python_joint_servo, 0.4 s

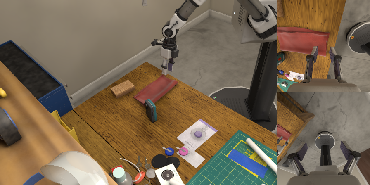R joints 117 -22 2 11 -113 24, 648 14 287, 0 0 -100, 0 -100 0, 96. L joints 145 13 108 -30 -33 -25, 546 342 67, 10 11 -99, -66 -74 -15, 36. Torso joints 617. Camera 557 1392 915, 10 -72 -68, -99 -4 -11
right.servo_j([2.043, -0.389, 0.036, 0.186, -1.968, 0.422])
right.gripper.move(0.096)
left.servo_j([2.535, 0.219, 1.881, -0.522, -0.583, -0.433])
left.gripper.move(0.036)
torso.move(0.617)

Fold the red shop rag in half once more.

right.servo_j([2.035, -0.388, 0.020, 0.184, -1.978, 0.424])
left.servo_j([2.427, 0.233, 1.873, -0.604, -0.490, -0.361])
